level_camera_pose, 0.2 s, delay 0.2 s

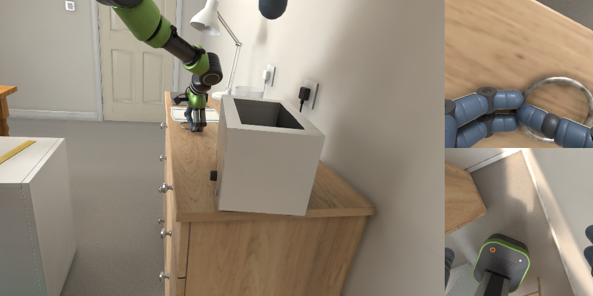R 23 -25 132, 9 100 -1, -9 0 -100, 126, tips 0 -75 146, 12 74 147, -12 74 147. L -67 334 962, -2 100 2, -51 -3 86, 0, tips 0 7 127, 12 -5 130, -12 -6 130. Camera 333, 4 37 93, 99 -11 0
R506494283509600499491500400126t500500500i500500500m500500500 L483584491498600502449497586000t500500500i500500500m500500500

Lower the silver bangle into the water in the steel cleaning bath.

L484581490499600505451495587000t500487491i500512492m500513492
